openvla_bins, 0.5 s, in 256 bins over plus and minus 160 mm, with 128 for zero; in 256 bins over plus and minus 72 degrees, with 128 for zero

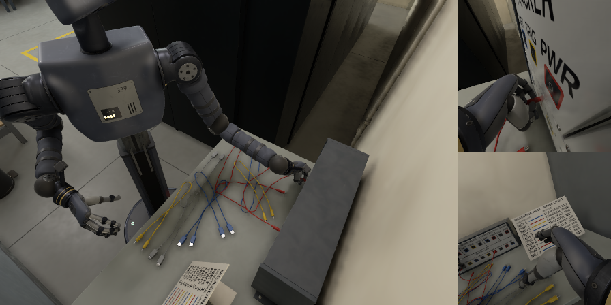R -355 187 786, 86 17 49, 31 60 -74, 96, tips 15 -12 123, 21 106 124, 4 106 125, -13 107 122, -28 104 102. L 333 129 1109, 39 76 52, -53 65 -55, 0, tips 13 -37 104, 18 -57 109, 7 -45 62, -10 -43 56, -22 -42 51. Base. Camera 979, 3 -64 -77

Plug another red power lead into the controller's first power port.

128 128 128 128 128 128 255 128 128 128 128 128 128 128 128 128 128 128 128 128 128 128 130 129 127 128 128 128 0 128 128 128 128 128 128 128 128 128 128 128 128 128 128 128 128 128 128
